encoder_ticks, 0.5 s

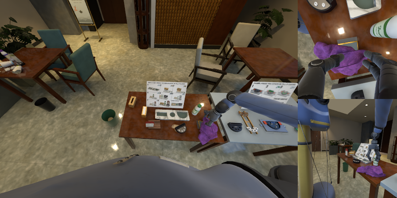R joints 50 70 -79 107 -67 -20 139, 552 -509 870, -1 0 -100, 95 -31 -1, 56, tips 0 -20 177, 15 58 178, -15 58 178. Torso joints 935. Base. Camera 129 -4 1742, 59 5 -80, 8 -100 -1
2614,2846,1145,3260,1285,1820,3634,56,0,-20,177,15,58,178,-15,58,178,935,0,0,2048

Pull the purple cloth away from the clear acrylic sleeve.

2631,2782,1126,3170,1222,1866,3440,56,0,-20,177,15,59,179,-15,59,178,935,0,0,2048
